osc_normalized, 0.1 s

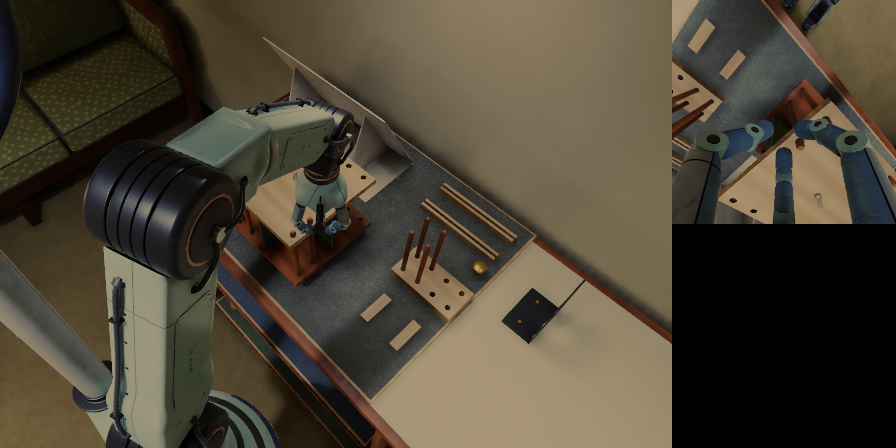R 401 152 1095, -4 2 -100, -26 96 3, 25, tips 0 -21 147, 18 10 147, -17 10 147. Base. Camera 62 -248 1876, 38 40 -83, 73 -69 0

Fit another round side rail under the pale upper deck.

[0.104, -0.098, -0.036, 0.000, 0.000, 0.000, 0.65, 0.000, 0.000, 0.000, 0.000, 0.000, 0.000, 0.000, 0.000, 0.000, 0.000, 0.000, 0.000]
